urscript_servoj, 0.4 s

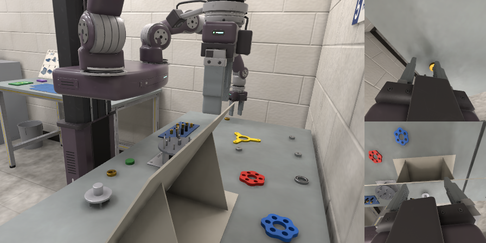R joints 30 21 16 91 0 52 -30, 423 -394 315, 1 -1 -100, 0 -100 1, 94. L joints 46 65 18 64 0 34 -96, 399 534 43, -1 -1 -100, -77 -64 1, 46. Torso joints 798. Base. Camera 482 -817 409, -26 91 -31, 96 29 4
servoj([0.5177, 0.3609, 0.2745, 1.5943, -0.0028, 0.9016, -0.5159]) # right
rq_move(0) # right
servoj([0.7955, 1.1326, 0.3140, 1.1088, -0.0009, 0.5938, -1.6770]) # left
rq_move(129) # left
set_torso([0.798])
set_base([0.000, 0.000, 0.0000])

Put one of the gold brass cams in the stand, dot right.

servoj([0.5181, 0.3600, 0.2746, 1.5951, -0.0026, 0.9013, -0.5163]) # right
servoj([0.8358, 1.0393, 0.3690, 1.2157, -0.0018, 0.5264, -1.6672]) # left
set_base([0.000, 0.000, 0.0001])
